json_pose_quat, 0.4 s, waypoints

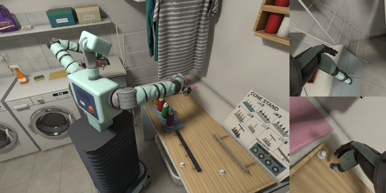R 676 -241 50, 0 0 -100, 88 -47 0, 27, tips 12 20 104, 20 59 105, 5 59 105. L 382 443 227, 0 0 -100, -94 -34 1, 81, tips 13 10 103, 18 -89 104, 3 -90 105. Base. Camera -348 -743 861, 57 56 -60, 67 -74 -6
{"right": {"position": [0.676, -0.241, 0.050], "rotation": [0.002, 0.858, 0.514, 0.001], "gripper": 0.027, "thumb": [0.012, 0.020, 0.104], "index": [0.020, 0.059, 0.105], "middle": [0.005, 0.059, 0.105]}, "left": {"position": [0.382, 0.443, 0.227], "rotation": [0.002, 0.820, -0.572, -0.001], "gripper": 0.081, "thumb": [0.013, 0.010, 0.103], "index": [0.018, -0.089, 0.104], "middle": [0.003, -0.090, 0.105]}, "base": [0.000, 0.000, 0.000]}

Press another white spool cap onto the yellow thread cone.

{"right": {"position": [0.694, -0.211, 0.038], "thumb": [0.013, 0.019, 0.104], "index": [0.020, 0.060, 0.105], "middle": [0.005, 0.060, 0.105]}, "left": {"rotation": [0.002, 0.820, -0.573, 0.000]}}
